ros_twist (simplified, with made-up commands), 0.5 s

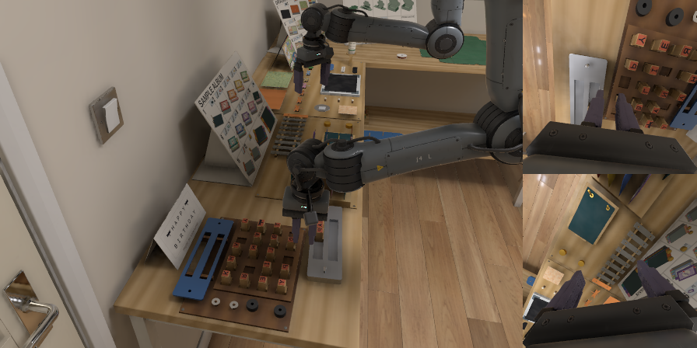R 340 -272 210, 0 0 -100, 71 71 0, 94. L 292 284 82, 0 0 -100, 100 2 0, 24. Base. Camera 238 953 735, 18 -79 -58, -98 -20 -2

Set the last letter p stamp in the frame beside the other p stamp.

right_twist: {linear: {x: 0.000, y: 0.000, z: 0.000}, angular: {x: 0.00, y: 0.00, z: 0.00}}
right_gripper: {position: 0.094}
left_twist: {linear: {x: 0.059, y: 0.115, z: -0.023}, angular: {x: 0.00, y: 0.01, z: -0.04}}
left_gripper: {position: 0.024}
cmd_vel: {linear: {x: 0.000, y: 0.000}, angular: {z: 0.000}}
